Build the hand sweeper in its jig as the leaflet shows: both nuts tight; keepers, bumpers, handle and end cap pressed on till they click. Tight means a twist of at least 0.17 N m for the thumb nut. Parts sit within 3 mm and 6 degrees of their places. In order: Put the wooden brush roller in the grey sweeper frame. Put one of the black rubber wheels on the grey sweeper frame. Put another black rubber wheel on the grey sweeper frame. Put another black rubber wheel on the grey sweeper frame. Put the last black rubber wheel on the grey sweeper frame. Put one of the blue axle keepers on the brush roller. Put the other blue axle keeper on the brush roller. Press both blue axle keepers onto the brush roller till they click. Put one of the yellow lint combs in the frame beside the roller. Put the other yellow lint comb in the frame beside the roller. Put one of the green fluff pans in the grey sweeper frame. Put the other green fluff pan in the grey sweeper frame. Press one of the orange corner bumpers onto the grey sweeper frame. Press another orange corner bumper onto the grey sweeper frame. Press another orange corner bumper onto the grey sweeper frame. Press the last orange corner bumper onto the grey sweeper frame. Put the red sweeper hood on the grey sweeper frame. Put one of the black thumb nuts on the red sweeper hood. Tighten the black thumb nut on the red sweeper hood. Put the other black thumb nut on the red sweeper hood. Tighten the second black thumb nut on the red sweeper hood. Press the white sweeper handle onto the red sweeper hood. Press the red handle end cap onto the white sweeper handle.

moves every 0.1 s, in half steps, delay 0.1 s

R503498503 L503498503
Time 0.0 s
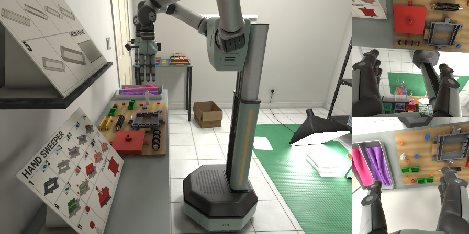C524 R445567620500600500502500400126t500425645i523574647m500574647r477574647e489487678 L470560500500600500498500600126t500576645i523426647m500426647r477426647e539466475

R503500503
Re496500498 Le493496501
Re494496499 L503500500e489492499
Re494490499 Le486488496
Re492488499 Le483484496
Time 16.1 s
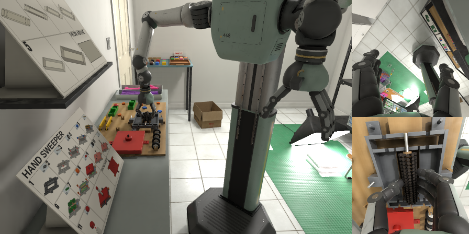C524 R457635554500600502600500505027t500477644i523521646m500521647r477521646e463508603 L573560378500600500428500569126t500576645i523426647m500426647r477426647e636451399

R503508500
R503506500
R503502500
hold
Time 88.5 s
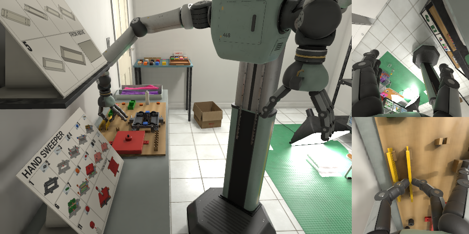C524 R404636547500600500600500504002t500490644i523597634m500509646r477598633e451516578 L573560378500600500428500569126t500576645i523426647m500426647r477426647e636451399

R515452503i500493505r500493505
R536458506499500498500i500493505r500493504
R563468510m500490496r500493504
R591476513500500497500i500495503r500493504
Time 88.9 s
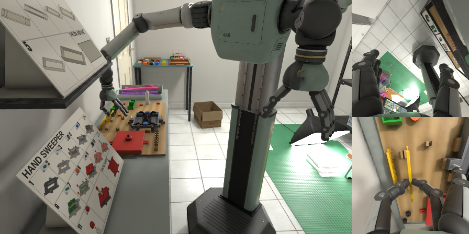C524 R409627548500600500600500504002t500490644i523590639m500509646r477589639e453511585 L573560378500600500428500569126t500576645i523426647m500426647r477426647e636451399

R610480513499500496500r500493504
R620482513501500494500r500493504
R620482513i500497502r500494503
R619482515499500496500
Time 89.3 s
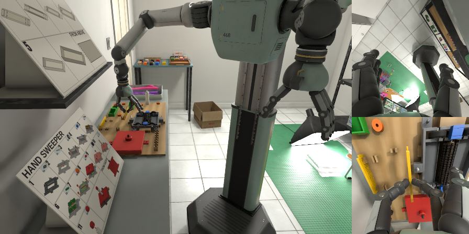C524 R432623550502600500600498504002t500490644i523586642m500509646r477582644e460507599 L573560378500600500428500569126t500576645i523426647m500426647r477426647e636451399

R619482515499500496500
R607486513501500494500
R584496511i500501499r500498501
R559512508
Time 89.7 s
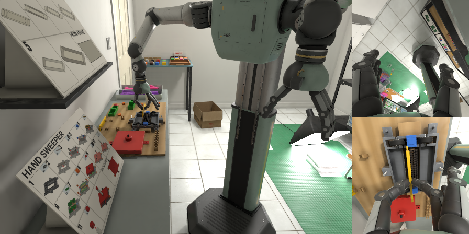C524 R456620554505600500600495504002t500490644i523584643m500509646r477579645e468503609 L573560378500600500428500569126t500576645i523426647m500426647r477426647e636451399

R532526504
R516532500499500498500i500498501
R504534499
R500524500
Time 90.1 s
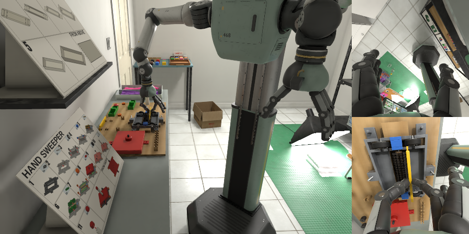C524 R462626554506600500600494504002t500490644i523584643m500509646r477578645e468504609 L573560378500600500428500569126t500576645i523426647m500426647r477426647e636451399

R503510500
hold
hold
R501498502
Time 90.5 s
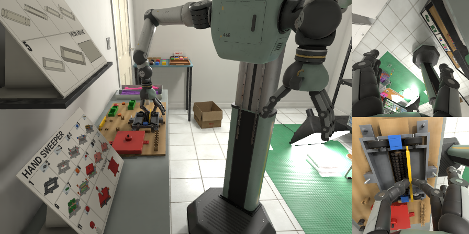C524 R462628554506600500600494504002t500490644i523583643m500509646r477578645e466505607 L573560378500600500428500569126t500576645i523426647m500426647r477426647e636451399

hold
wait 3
R503502497501500502500
R502506493503500503500
R503508495503500503500
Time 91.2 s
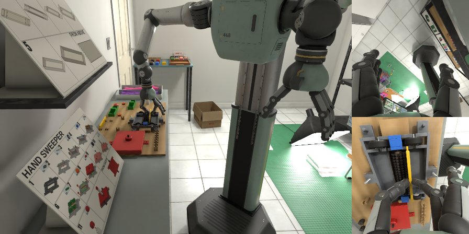C524 R462629554506600500600494504002t500490644i523583643m500509646r477578645e466505607 L573560378500600500428500569126t500576645i523426647m500426647r477426647e636451399

hold
hold
R501500502
hold
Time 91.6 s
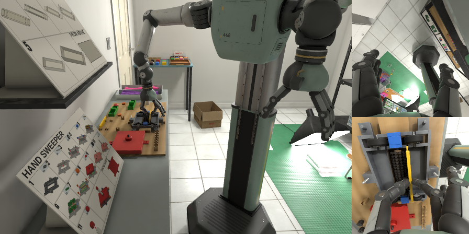C524 R462630553504600502600496504002t500490644i523583643m500509646r477578645e465506606 L573560378500600500428500569126t500576645i523426647m500426647r477426647e636451399

hold
hold
R501496502500500497500
R501496504499500496500
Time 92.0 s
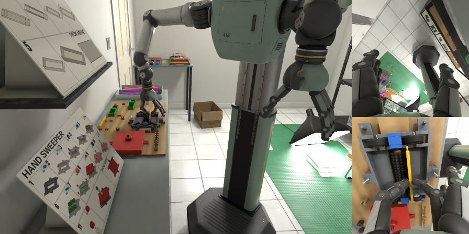C524 R462630553505600502600495503002t500490644i523583643m500509646r477578645e465506606 L573560378500600500428500569126t500576645i523426647m500426647r477426647e636451399

R501500504
R503504503
R503504500
R502504499
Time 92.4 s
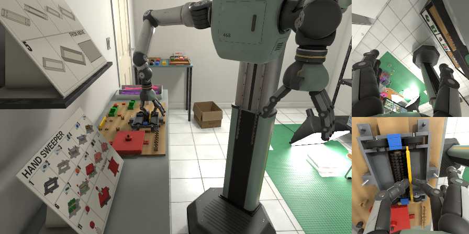C524 R462631554506600501600494504002t500490644i523583643m500509646r477578645e465506606 L573560378500600500428500569126t500576645i523426647m500426647r477426647e636451399

hold
hold
hold
R503504503
R504508505502500499500
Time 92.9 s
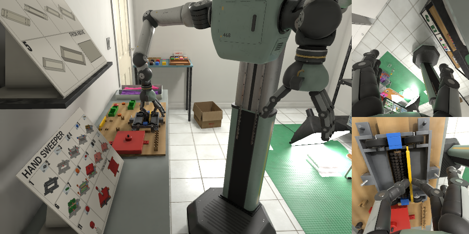C524 R462631554506600501600494504002t500490644i523583643m500509646r477578645e465506605 L573560378500600500428500569126t500576645i523426647m500426647r477426647e636451399

R503506503
R501504502
hold
hold
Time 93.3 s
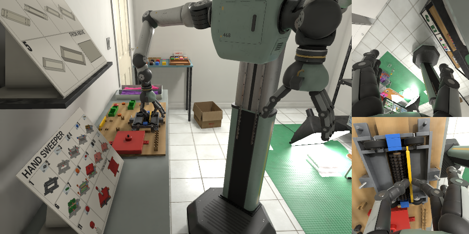C524 R462633554507600502600493503002t500490644i523583643m500509646r477578645e464507604 L573560378500600500428500569126t500576645i523426647m500426647r477426647e636451399

hold
Rt500503499m500494498
Rt500501500m500499500
Rt500499500m500501500
hold
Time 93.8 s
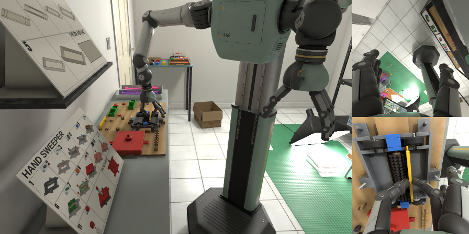C524 R462633554507600502600493503003t500490644i523583643m500510647r477578645e464507604 L573560378500600500428500569126t500576645i523426647m500426647r477426647e636451399

Rt500498500m500501500
Rt500498500m500501499
Rt500494500i500501499m500505499r500502499
Rt500492500i500510494r500513493
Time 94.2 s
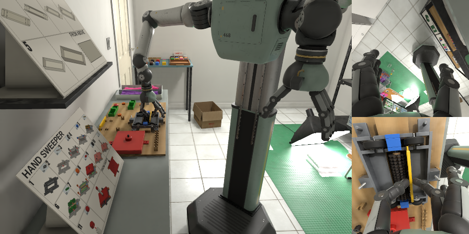C524 R462633554507600502600493503005t500489644i523583643m500512647r477578645e464507604 L573560378500600500428500569126t500576645i523426647m500426647r477426647e636451399

Rt500490501i500513492r500516491
R500498500t500490502i500513491m500502501r500516491
R500498500t500491502i500509493r500513491
R500498500t500491502i500507494r500510492
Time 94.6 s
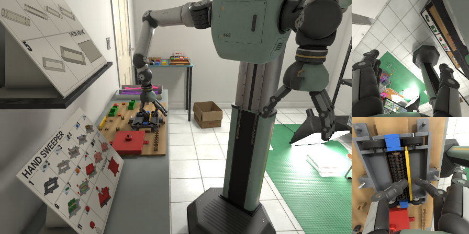C524 R462633554507600502600493504014t500484643i523595636m500516646r477592638e464507604 L573560378500600500428500569126t500576645i523426647m500426647r477426647e636451399

R500490500t500492502i500509493r500507494
R497474500
R494462499t500498501i500504496r500504496
R487460500t500503500
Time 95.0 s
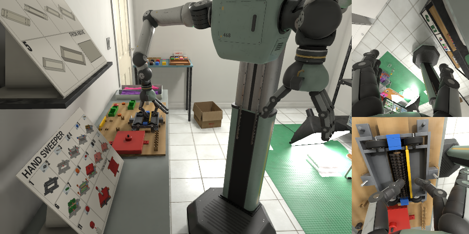C524 R462630554507600502600493503022t500477645i523601631m500516647r477600632e465506606 L573560378500600500428500569126t500576645i523426647m500426647r477426647e636451399

R463470497498500501500t500505500
R432484496500500503500r500503498
R404494491500500503500
R387498489500500503500r500503497
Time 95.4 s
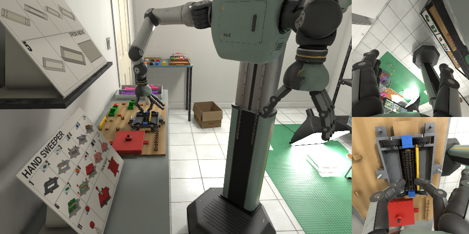C524 R454624553506600501600494504019t500480645i523602629m500516647r477600631e466504607 L573560378500600500428500569126t500576645i523426647m500426647r477426647e636451399

R382500489500500503500r500501499e464508457
R380502487499500506500e464510447
R379500486e463510440
R383502488499500506500e462514433
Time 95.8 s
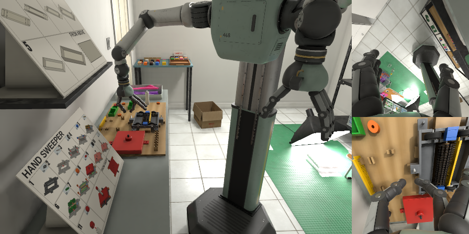C524 R428624550504600501600496504017t500481645i523602629m500516647r477603629e459507598 L572560378500600500428500569126t500576645i523426647m500426647r477426647e636451399

R387500489499500506500e465512430
R396502490499500506500
R417510491
R449522495
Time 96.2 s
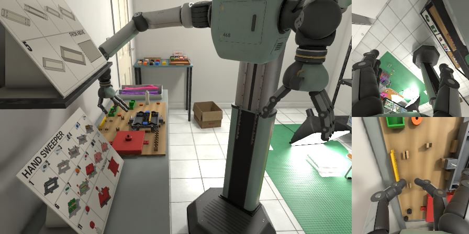C524 R403625547501600500600499504017t500482645i523602629m500516647r477602629e452510583 L573560378500600500428500569126t500576645i523426647m500426647r477426647e636451399

R476530499
R493532498500500503500
R500524500
R503510500
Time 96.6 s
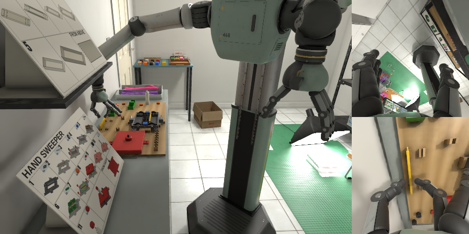C524 R395631546501600500600499504017t500482645i523602629m500516647r477602629e449515573 L573560378500600500428500569126t500576645i523426647m500426647r477426647e636451399

R503500500
hold
hold
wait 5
R503496500
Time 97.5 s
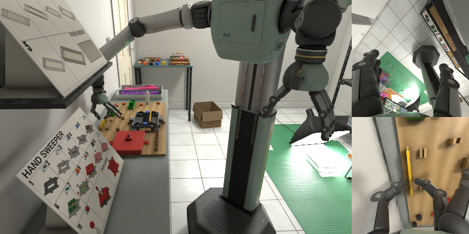C524 R395633546500600500600500504017t500482645i523602629m500516647r477602629e449515573 L573560378500600500428500569126t500576645i523426647m500426647r477426647e636451399

hold
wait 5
R503510500t500504500m500496500
R501522502t500506500m500495500
R501522502m500494500
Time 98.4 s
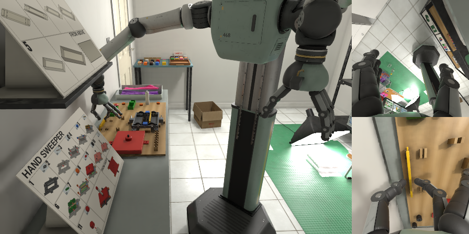C524 R395634546500600500600500504015t500483645i523602629m500515647r477602629e449516572 L573560378500600500428500569126t500576645i523426647m500426647r477426647e636451399

R501516502t500506500m500494500
Rt500506500m500494500
R503500500t500506500m500494500
Rt500502499m500497498
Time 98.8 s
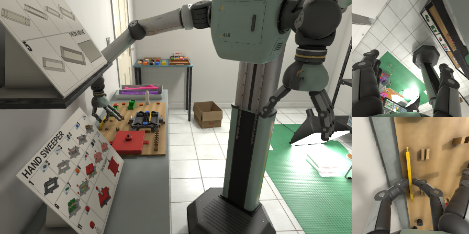C524 R395638547500600500600500504004t500489646i523602629m500510647r477602629e449519570 L573560378500600500428500569126t500576645i523426647m500426647r477426647e636451399

Rt500504497i500498502m500491495r500497502
Rt500507496i500495504m500487493r500494505
R503496500i500494505r500494505
R502478499t500508497i500494505r500494505
